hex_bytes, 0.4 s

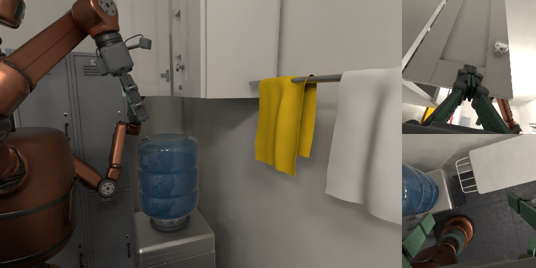R -160 65 616, 32 94 12, 34 0 -94, 138. L -306 6 1206, 33 -79 -52, -84 0 -54, 0. Camera 1574, 0 18 98, 100 0 0

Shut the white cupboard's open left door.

80080080080080080000060881A9A19156B292EFFE
